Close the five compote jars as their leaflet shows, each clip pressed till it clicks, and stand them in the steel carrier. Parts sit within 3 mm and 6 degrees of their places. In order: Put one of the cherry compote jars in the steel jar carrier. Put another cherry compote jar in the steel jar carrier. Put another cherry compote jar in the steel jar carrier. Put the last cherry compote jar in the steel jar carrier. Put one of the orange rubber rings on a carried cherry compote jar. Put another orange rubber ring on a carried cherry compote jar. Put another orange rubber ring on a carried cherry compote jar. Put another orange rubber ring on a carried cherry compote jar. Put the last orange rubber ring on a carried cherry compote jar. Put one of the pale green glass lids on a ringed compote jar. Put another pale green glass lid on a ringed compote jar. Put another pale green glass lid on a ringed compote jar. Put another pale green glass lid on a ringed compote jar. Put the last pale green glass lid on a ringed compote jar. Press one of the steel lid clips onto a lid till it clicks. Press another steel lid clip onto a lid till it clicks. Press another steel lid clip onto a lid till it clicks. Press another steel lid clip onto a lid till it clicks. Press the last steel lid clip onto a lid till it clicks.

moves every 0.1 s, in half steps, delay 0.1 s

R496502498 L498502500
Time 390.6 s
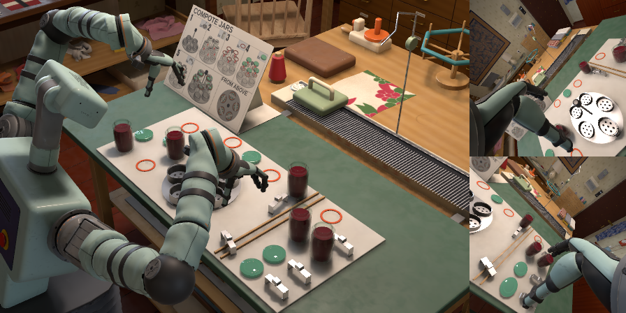C537 R499738533500600500583500556081t513490603i518589604m503589605e465719451 L450710607499600500418499442081t513510603i518411604m503410605e378688644

R496496498e490486497 L496496500
R494484495e470454495 L494482497e487476490
R493468495500500498500e459426493 L490468497500500498500e480456484
R493456495e454410497 L490458497e478446483
R494450497502500498500e454404501 L492452497500500498500e482444482
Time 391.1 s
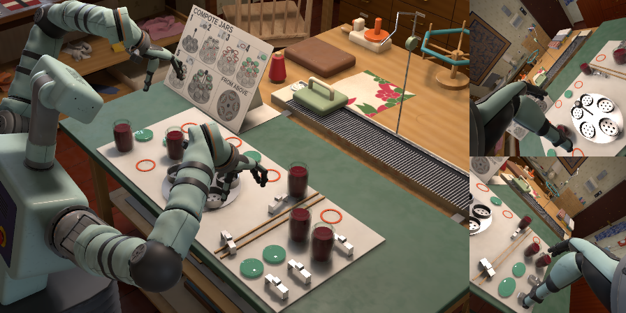C537 R499733532501600500583499556081t513490603i518589604m503589605e460710450 L450704606500600500418500442081t513510603i518411604m503410605e376682642

R496450500e459410503 L496452500e486448484
R498458500e469420505 L500458502e489452487
R500464500e475426505 L500462500e491454489
R500464500e477430507 L498462500e489454489
R498462500e479434508 L498464500e491456489
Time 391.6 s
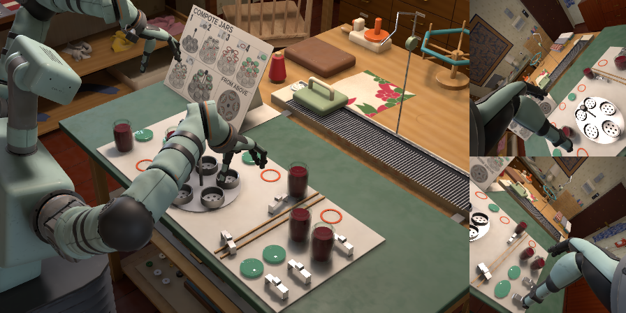C537 R499720532501600501583499556081t513490603i518589604m503589605e449686451 L449691606500600500418500442081t513510603i518411604m503410605e372668637

R498464500e483438506 L498466500e493458491
R498462500e483436508 L498464502e493456491
R498462500e485436510 L498462502e493456491
R498464500e487440511 L498464500e493456489
R498464500500500500500e487442511 L500466500e495458489
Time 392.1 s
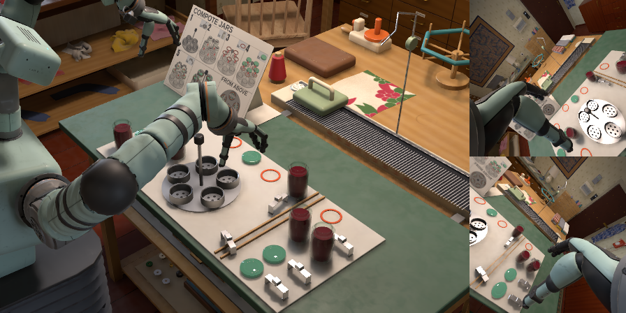C537 R499709532501600501583499556081t513490603i518589604m503589605e444668454 L449680606500600500418500442081t513510603i518411604m503410605e369656635

R500464500e489444511 L500464502500500500500e497460492
R500466502500500500500e491446511 L500466502e497460492
R500472502e493448511 L500474502500500500500e497462494
R500484502500500500500e495458509 L502484502e498472498
L500496502
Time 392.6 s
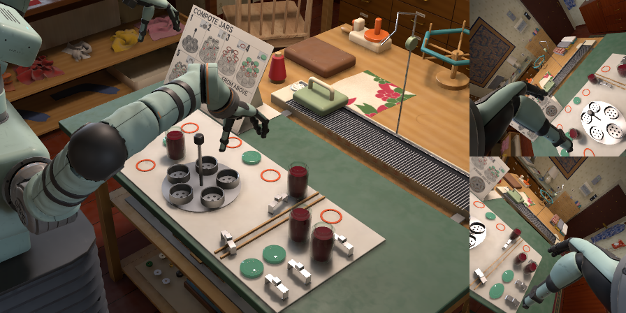C537 R499700533500600500583499556081t513490603i518589604m503589605e441652457 L450671607499600500418500442081t513510603i518411604m503410605e368644632

R500502500
L500502500500500500500
hold
hold
B501499501
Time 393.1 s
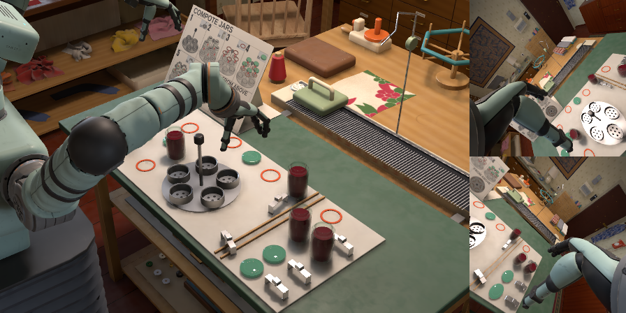C537 R500700533500600500583500556081t513490603i518589604m503589605e441650457 L451672607499600500418499442081t513510603i518411604m503410605e368643632

B505491504
L498500500 B513478510
B521466516
B525460520
B524460520
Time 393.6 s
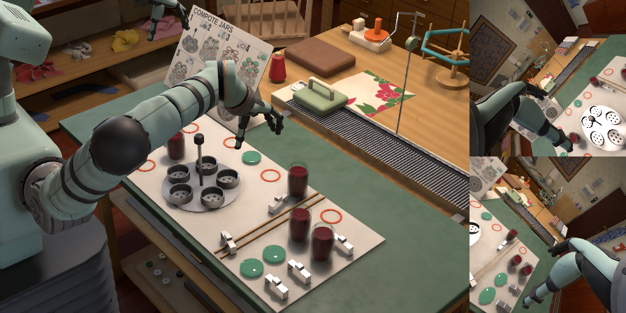C537 R510699533501600500581499559081t513490603i518589604m503589605e453650456 L458671605500600500420500439081t513510603i518411604m503410605e374643628

B521466516
B514477511
hold
hold
hold
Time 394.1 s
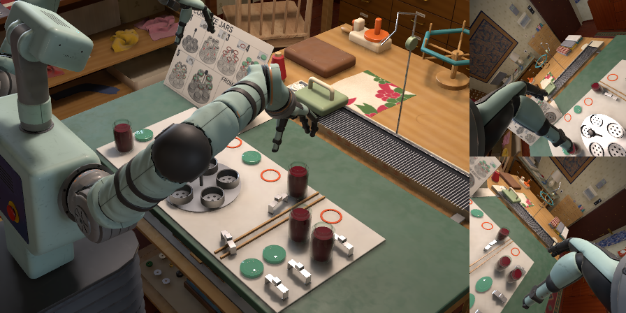C537 R525700533500600500578500563081t513490603i518589604m503589605e472650453 L471672603499600500423499436081t513510603i518411604m503410605e385643622

hold
hold
hold
hold
hold
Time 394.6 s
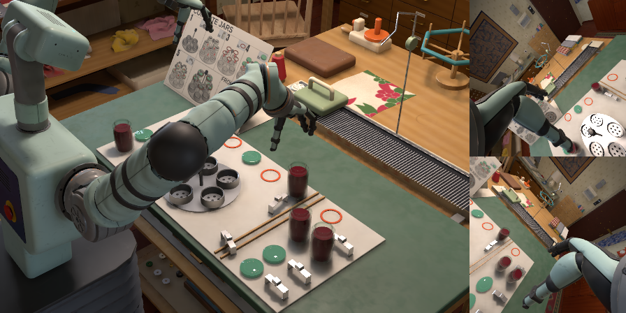C537 R525700533500600500578500563081t513490603i518589604m503589605e472650454 L470672603499600500423499436081t513510603i518411604m503410605e385643622

hold
hold
L497512510t500497501i500503501m500503500
L492526521t500495501i500505501m500505500
L482550530500502500500m500505500
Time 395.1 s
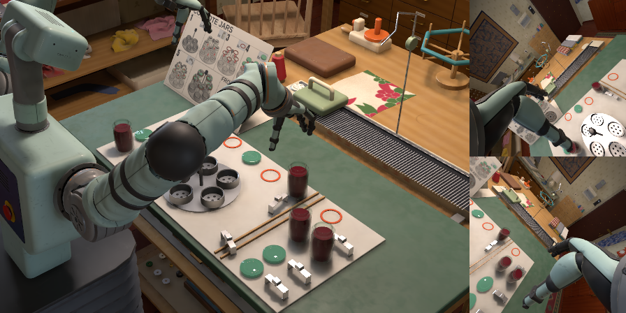C537 R525700533500600500578500563081t513490603i518589604m503589605e472650454 L469673605499600500423500436081t513509604i518412605m503412605e385644623

L476574537t500496501i500503500m500501500
L471588541500502500500t500493501i500503501m500502500
L471594541500502500500t500499500i500501500m500502500
L473594543500502500500t500497500i500502500m500502500
L477594546500502500500t500493501i500505501m500503501
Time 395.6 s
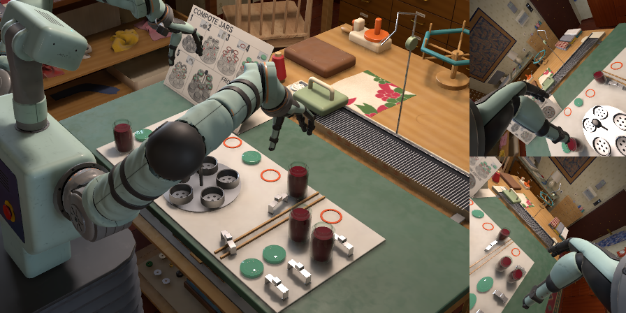C537 R524700533500600500578500563081t513490603i518589604m503589605e472650453 L463695616500600501422500438073t513502605i518418606m503416605e378653635

L480592548500504500500t500502500i500499500m500501500
L482592548
L483594546500502500500t500505499
L481594546500502500500
L481596546500502500500
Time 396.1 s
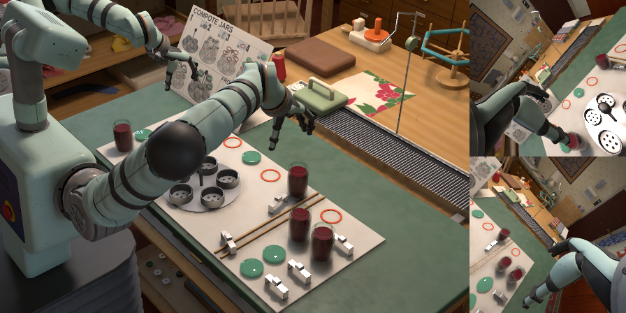C537 R525700533500600500578500563081t513490603i518589604m503589605e472650453 L458721629500600500420500440074t513504605i518418606m504418605e372667645

L481598544500502500500
L479600542500502500500
L477600540500502500500
L475598539500502500500
L475592539500502498500e483542510
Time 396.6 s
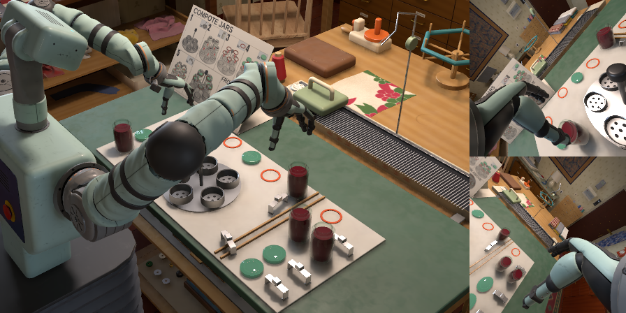C537 R524700534500600500578500563081t513490603i518589604m503589605e472650453 L453748641499600500419499441074t513504605i518417606m504418605e367682651

L480576534500502498500e489536507
L487558525e493530505
L492540515500502500500
L495524509
L496512504
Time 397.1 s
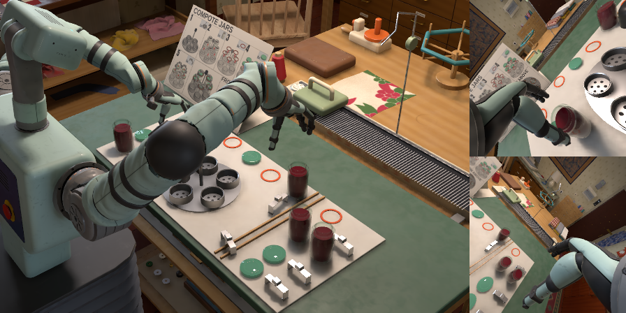C537 R524700534500600500578500563081t513490603i518589604m503589605e472650453 L449765649499600500418499443074t513504605i518417606m504418605e365692653

hold
hold
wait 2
L502532498
L504562498
L502562500
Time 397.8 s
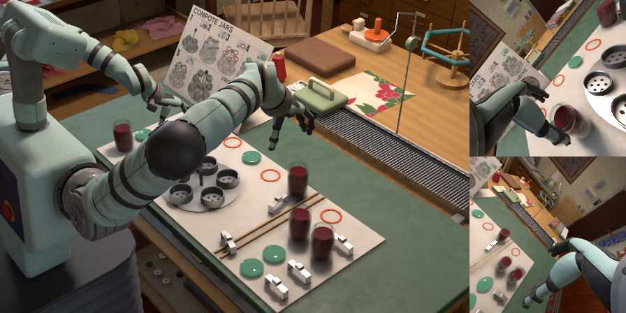C537 R524700533500600500578500563081t513490603i518589604m503589605e472650454 L449768649499600500418499443074t513504605i518417606m504418605e365694654

L500548500
L500534498
L498522498
L498512498
hold
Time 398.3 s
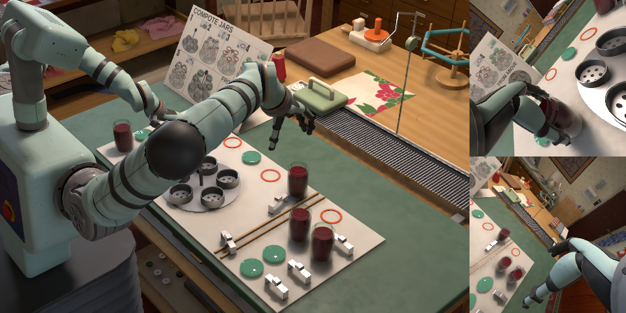C537 R524700533500600500578500563081t513490603i518589604m503589605e472650453 L450780649499600500418499443074t513504605i518417606m504418605e368702654

hold
L494502497i500501500m500503500
L493502495i500507500m500508500
L494502495i500511500m500512500
Li500510499m500512500
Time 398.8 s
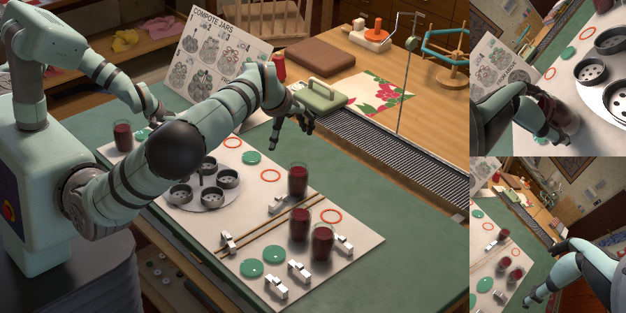C537 R524700534500600500578500563081t513490603i518589604m503589605e472650454 L449781648499600500418499443070t513504605i518422606m504423605e368703654

Li500509499m500511500
Lt500497501i500499500m500500499
Lt500487501i500503500m500501499
Lt501474501i500510500m500504499
Lt501468498i499517498m500508498
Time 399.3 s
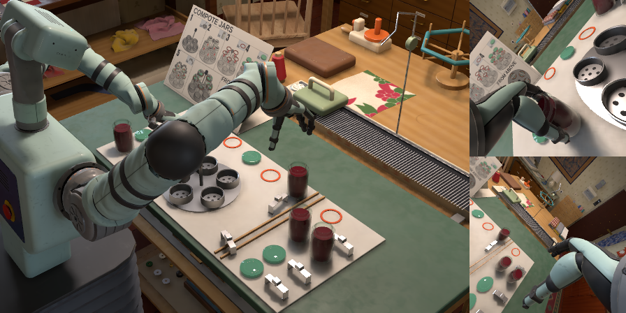C537 R524700533500600500578500563081t513490603i518589604m503589605e472650454 L449781648499600500418499443057t513499605i518429605m503430605e367703654

L498500500t501476498i499517498m500510498
L498492498t501475497i499520497m500513498
L498482496
L500466486
L501454470e504468498
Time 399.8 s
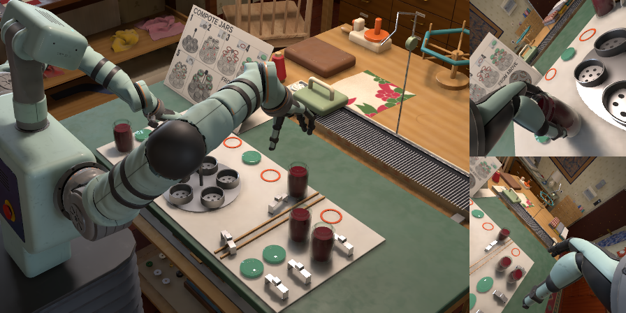C537 R525700534500600500578500563081t513490603i518589604m503589605e472650454 L449778648499600500418499443051t513495606i517431606m503431605e367702654

L506450444e519468496
L513452423t501473497i500518497e529476495
L514462413e541482493
L512474413
L508490428
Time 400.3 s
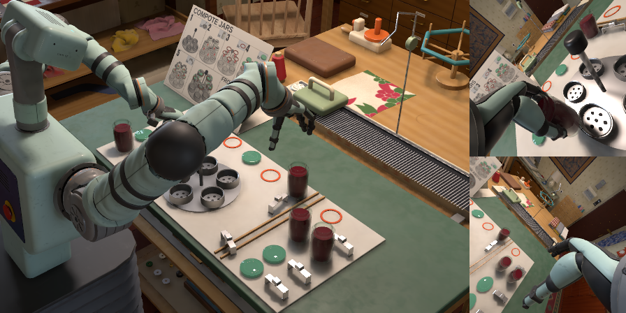C537 R525700533500600500578500562081t513490603i518589604m503589605e472650453 L452766630499600500418500443051t513495606i518431606m503432605e372695653

L506504448
L501514472
L499516488
L498512496
hold
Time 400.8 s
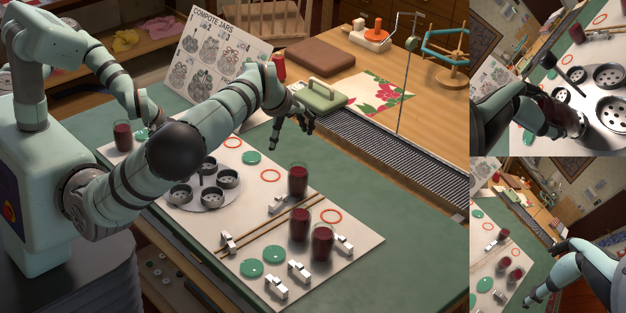C537 R525700534500600500578500563081t513490603i518589604m503589605e472650453 L453768620499600500418499443051t513495606i518431606m503432605e381697651

hold
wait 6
R500502496
R510500485502504498500
R528502463504508498500
R547510441508514499500 L496500498
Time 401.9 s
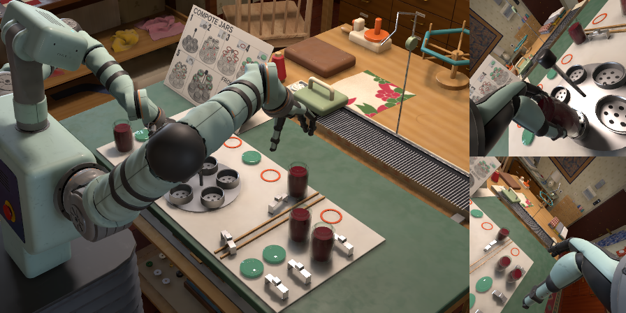C537 R526700532501600501579499562081t513490603i518589604m503589605e473651452 L453769620499600500418499443051t513495606i518431606m503432605e381697651

R561524424510518499500e523562440
R565544421510518499500e533586437
R567574429510518503500e542604446
R560602455507514507500e550620466
R545624493503508508500e559630491
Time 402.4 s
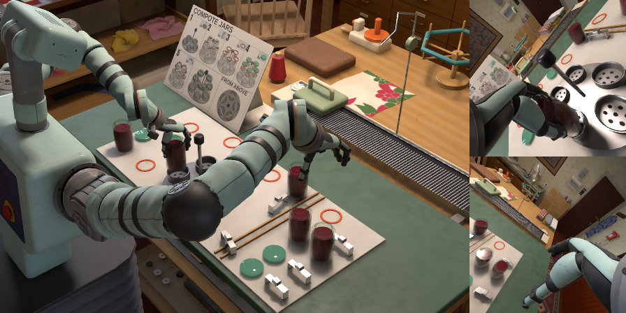C537 R542709514500599510587495549081t513490603i518589604m503589605e480671437 L453769620499600500418499443051t513495606i518431606m503432605e380697651

R528638535499500508500e566636520
R505636581495490506500e568628552 Le500496500
R485624613492482501500e566614578
R467602633490478497500e557592595
R452578637491476493500e545570600
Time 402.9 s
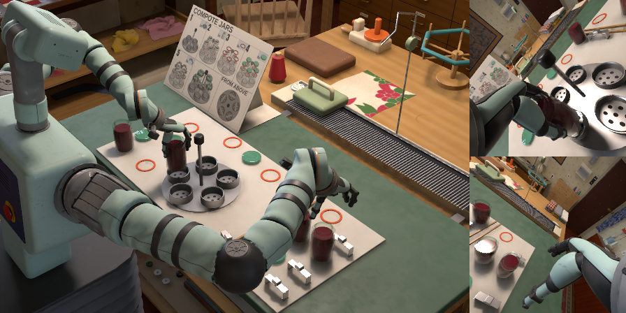C537 R548744528493599508585502552081t513490603i518589604m503590605e498706446 L453769620499600500418499443051t513495606i518431606m503432605e381697651

R447554627493476489500e533550596
R450536603495478489500e523534581
R462522572495484489500e513522558
R477510540499490494500e506510533
R490504513500496498500 Lt501473496i498518496m502511497
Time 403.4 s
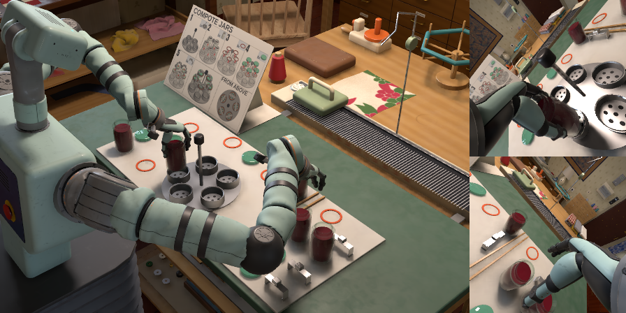C537 R537758558499600500573501568081t513490603i518589604m503590605e506719469 L453769620499600500418499443051t513495606i518431606m503432605e381697651

hold
R498500498
hold
hold
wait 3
R498510498t500503501i500497501m500497500 L502512502
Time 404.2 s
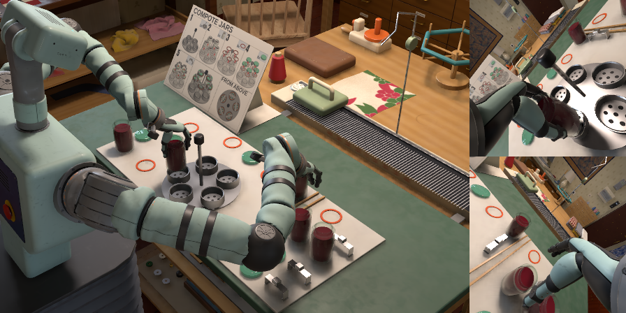C537 R536759560500600500572500569081t513490603i518589604m503590605e506719471 L453769620499600500418499443051t513496605i517432605m504432605e381697651

R498520498t500505501i500495501m500495500 L504526504
R498534500m500495500 L502532504
R496546498500500498500t500504500i500496500m500496500 L500532502
R496552498t500506501i500497501m500498500 L498528500
R498552498t500501500i500499500m500498500 L498522498
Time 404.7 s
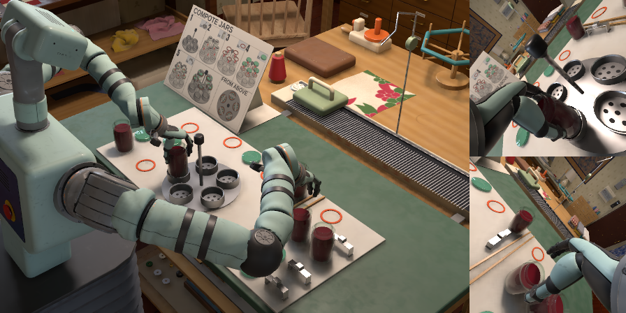C537 R536767560501600500572500569075t513495604i518583605m503584605e506723470 L454776621499600500418499443051t512495605i517432605m504432605e382702651

R498552500 L498514498
R498550500 L496510500
R500542498
R498534498
R498518498
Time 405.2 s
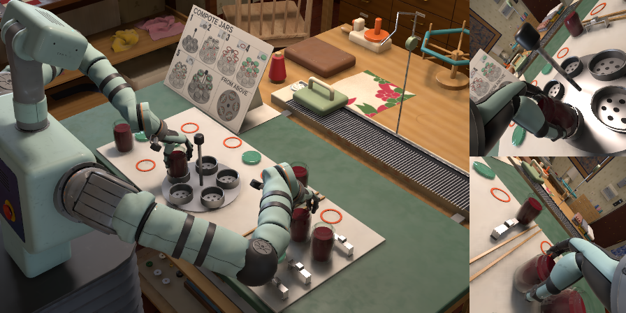C537 R536780559501600500572500569074t513496604i518582605m504583605e504730471 L454779621499600500418499443051t512495605i517432605m504432605e382705651

hold
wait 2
R498502500t500506500i500495500m500494500 Lt501486500i500509499m500505499
R500504500t500511500i500489500m500489500 L498500498t500501500i500501500m500501500
Rt500512500i500489500m500488500 Li500499500m500499500
Rt500511500i500489500m500488500 L498496498t500501500i500499500m500499500
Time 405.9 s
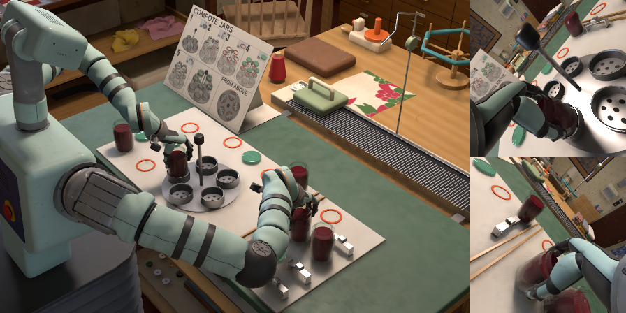C537 R536782560501600500572499569064t513501605i518577606m504577605e503731471 L454779621499600500418499443053t512496605i518431605m503431605e382705651

Rt500502500i500499500m500499500 L498480500t500501500i500498500m500498500
Rt500513500i500494500m500498500 L498462502t500502500i500498500m500497500
Rt501525497i500486499m500495499 L489442507t500509499i500487500m500488500e486448502
Rt502531494i499482497m500491498 L476434515502498500500i500489500m500488500e467442506
Rt502528494 L449452536500496502500t500505500
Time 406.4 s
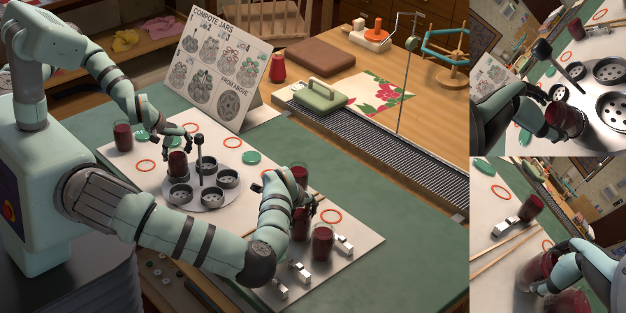C537 R536782560501600500572499569051t513508605i518571606m503571605e503731471 L453771622500600500418500443062t512501605i518426605m503426605e380698652

R498498500t502530493i499479496m500488497 L427476556500496502500t501500500
R496490502 L418494563500496500500t500498500
R494480501m501488498 L416500563500496500500t500498500
R488462503 L418502563500494500500
R477444507 L418502565
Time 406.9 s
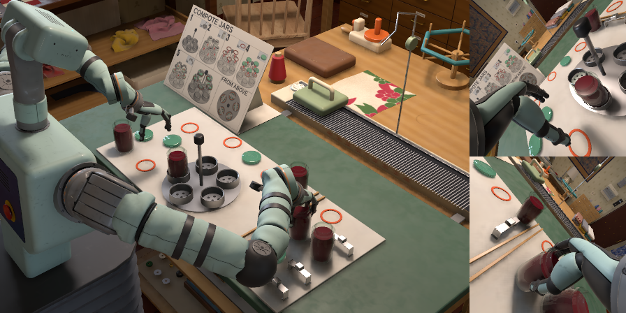C537 R535780560501600500572499569050t513509605i518571605m503571605e503731471 L435764636499600500420500440074t513504605i518418605m503417605e355691653

R453440521 L419504571500496502500
R428448534 L422508569500494502500
R415464543t502529494i499481497m500489498 L433508557
R412478546 L449506540500498500500
R410488546 L467502528502498500500
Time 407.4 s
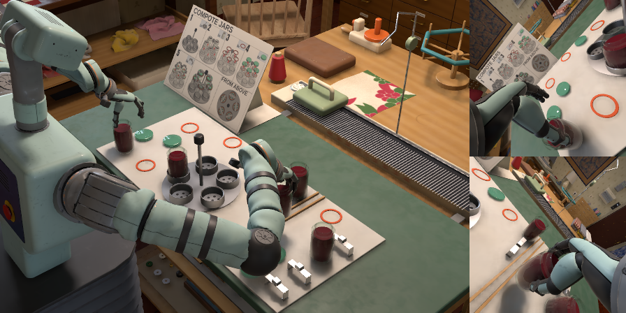C537 R521767567501600500572499569050t513508605i518571605m503571605e506727476 L414765654499600500423499437074t513504605i518418605m503417605e331687647

R408496546 L478500516
R408502544t501528494m501490498 L489500507500498500500
R410504544
R410508544
R408510544 L498502498
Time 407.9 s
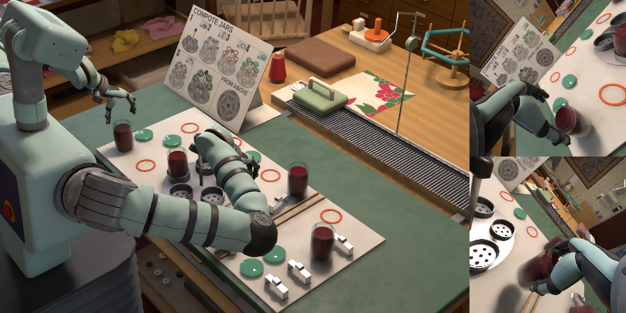C537 R496766580501600500572499569050t513508605i518571605m503571605e504732494 L409765659499600500423499436074t513504605i518418605m503417605e326686644

R408508544502500502500
R406506546
R406506544
R409508538
R426508530
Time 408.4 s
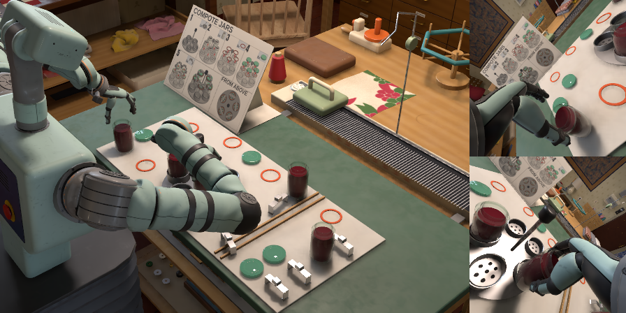C537 R471768593500600500572500569050t513508605i518571605m504571605e496737516 L409765659499600500424499436074t513504605i518418605m503417605e326686644

R445506520
R462504512 L500500496
R477502507
R490500503
R496500500
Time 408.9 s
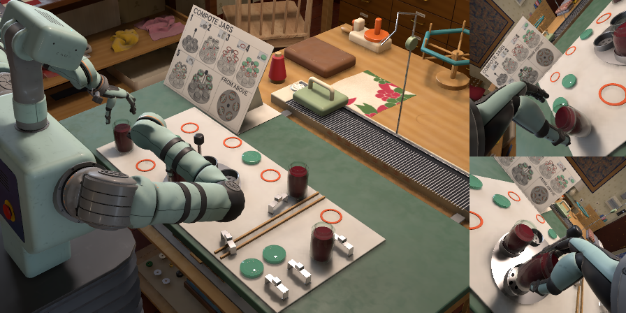C537 R457770599500600500572500569050t513508605i518571605m504571605e488739527 L409765659499600500423499436074t513504605i518418605m503417605e326686644

hold
hold
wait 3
R500500496 L500500496
hold
hold
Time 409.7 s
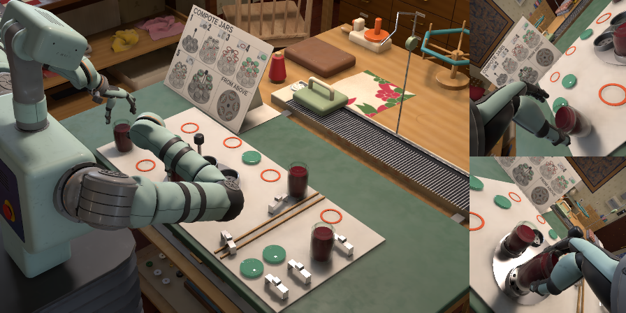C537 R457770599500600500572500569050t513508605i518571605m504571605e488739527 L409765659499600500424499436074t513504605i518418605m503417605e326686645

hold
R502512496 L498530498
R504524496 L496558498e522518515
R502530498 L498562498e524518517
R500530498 L500552496
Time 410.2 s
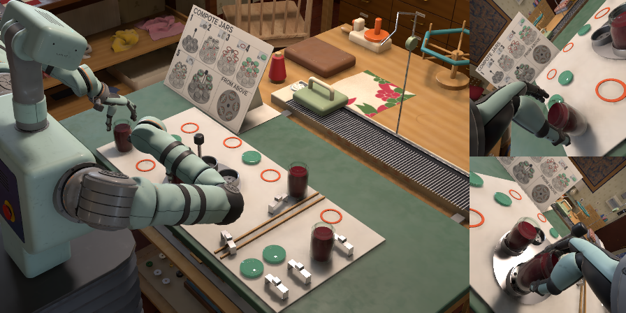C537 R457774599500600500572500569050t513508605i518571605m504571605e488740526 L409773659499600500423499436074t513504605i518418605m503417605e329688646

R498526496 L498538498
R498522496 L498526498
R500514498 L500512498
R498512498i499482498
hold
